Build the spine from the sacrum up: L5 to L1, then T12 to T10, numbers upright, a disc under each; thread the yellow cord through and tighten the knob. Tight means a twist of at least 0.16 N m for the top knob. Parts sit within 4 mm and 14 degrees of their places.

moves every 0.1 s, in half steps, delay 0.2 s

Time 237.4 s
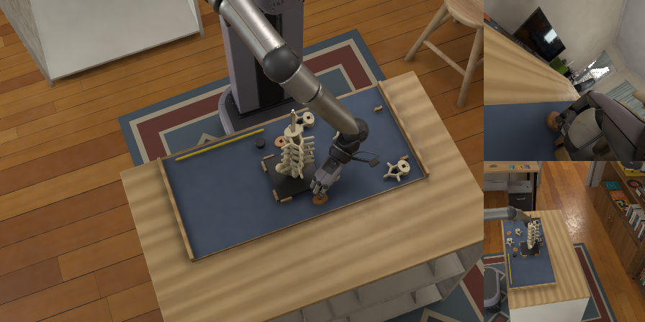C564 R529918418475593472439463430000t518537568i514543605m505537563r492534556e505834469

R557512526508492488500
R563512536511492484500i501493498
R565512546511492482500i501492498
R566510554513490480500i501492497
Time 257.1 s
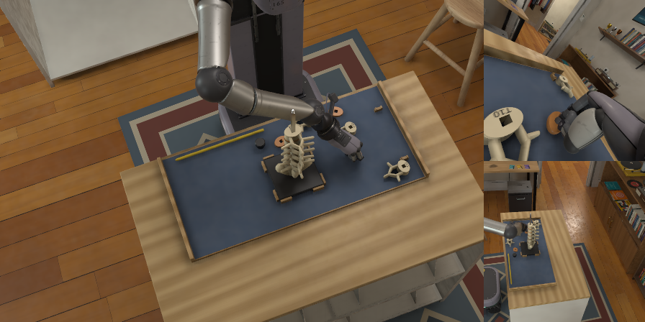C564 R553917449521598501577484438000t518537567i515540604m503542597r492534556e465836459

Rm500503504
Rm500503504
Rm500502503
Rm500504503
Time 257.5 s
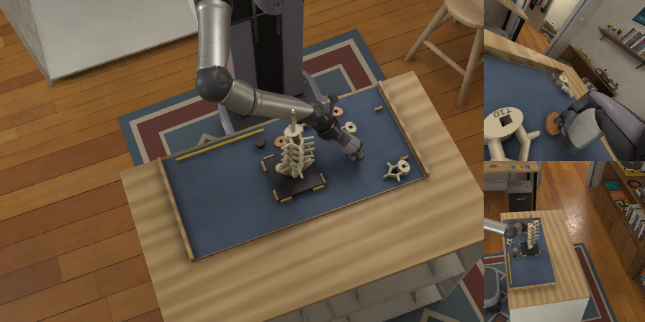C564 R553917449522598501577484438000t518537567i515540604m503545602r492534556e465836459

Rm500506504
Rm500507504
Rm500508504
Rm500508503
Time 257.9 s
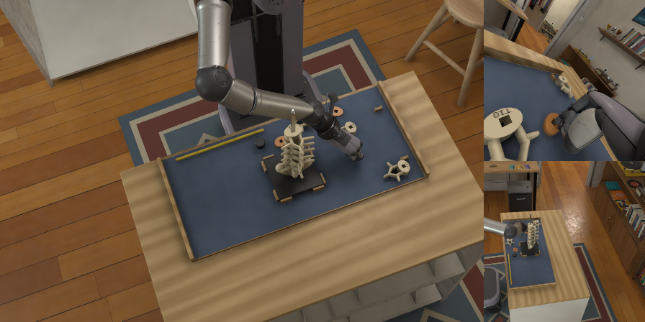C564 R553917448522598501577483438000t518537567i515540604m503547605r492534556e465836459

hold
Rm500505501
Rm499502500
Rm499498499
Rm499498499
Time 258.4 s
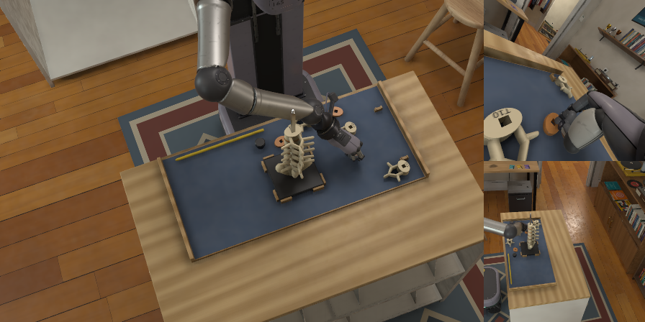C564 R553916448522598500576483438000t518537567i515540604m504551607r492534556e465835459

hold
Rm500499499
hold
hold
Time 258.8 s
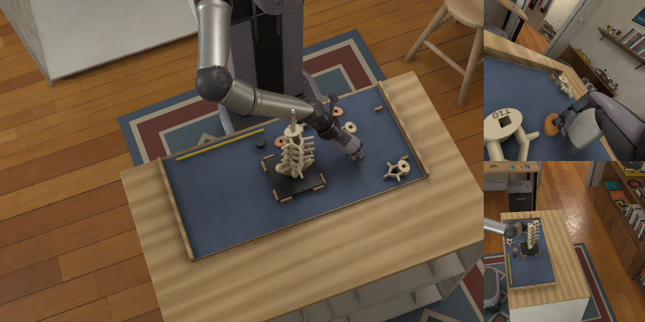C564 R554917448522598501577483438000t518537567i515540604m503550606r492534556e465836459

hold
Rm499499499
hold
R500500502502508500500
R502486500506518500500
R504476500514536502500
R506474500522552509500
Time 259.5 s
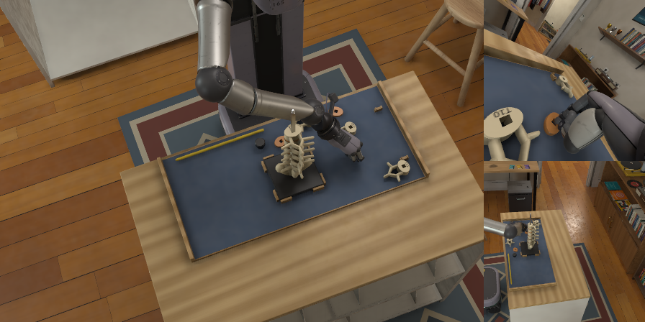C564 R553917449521598501576484437000t518537567i515540604m502549604r492534556e465836459

R506476500530564515500e542468497
R506478500535570523500e552466498
R504482504535574525500
R500488510533576527500
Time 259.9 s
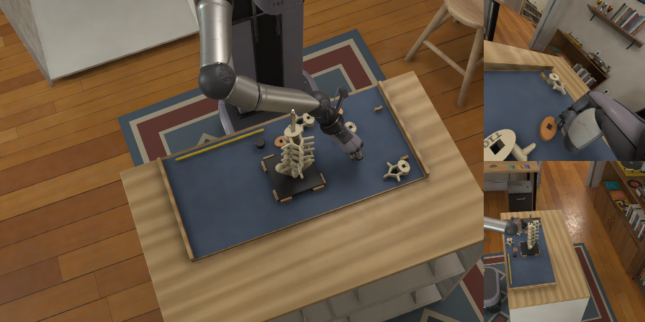C564 R554912448519598506559493419000t518537567i515540604m502549604r492534556e468832458

R494490514523578521500
R487496516512580514500
R481498519494582502500
R479500521480580489500
